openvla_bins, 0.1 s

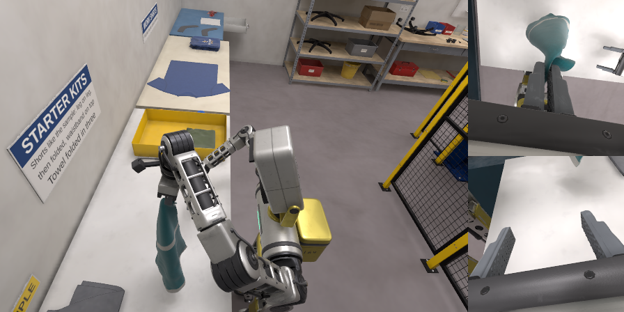R -173 250 1237, -6 90 -43, -98 -13 -15, 80. L -181 121 726, -26 70 67, 7 -68 73, 6. Base. Camera 2010, 11 -72 -68

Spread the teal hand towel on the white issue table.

128 128 128 128 128 128 186 128 128 128 128 128 128 17 128 128 128
